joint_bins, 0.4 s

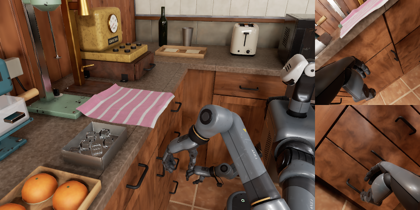R joints -16 31 -39 86 -88 -31 121, 446 -172 268, 51 0 -86, 86 -1 51, 30, tips 17 23 123, 26 69 124, 6 70 125, -15 70 121. L joints 13 83 23 139 87 -99 50, 430 293 783, -8 0 -100, -100 0 8, 42, tips 17 -18 124, 26 -76 124, 6 -76 125, -15 -76 121. Torso joints 259. Camera 328 882 1301, 27 -85 -44, -96 -29 -1

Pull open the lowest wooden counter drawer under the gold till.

146 121 124 102 121 129 144 80 128 128 128 128 128 128 128 128 128 128 128 128 128 128 128 128 128 128 128 111 128 128 128 128 128 128 128 128 128 128 128 128 128
